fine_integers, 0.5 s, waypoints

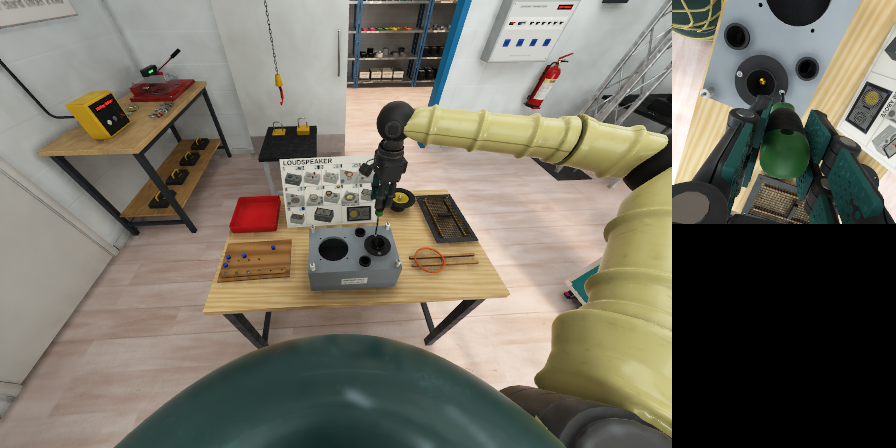R 631 -191 320, 0 -1 -100, 100 9 0, 31. Base. Head -5 48. Camera 129 -8 777, 67 -6 -74, -9 -100 0
63107,-19073,32027,21151,23171,-88,3056,0,0,0,-873,8385

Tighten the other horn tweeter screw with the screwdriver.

62788,-19252,32026,6902,30690,-14,16,1,1,2,-862,8383
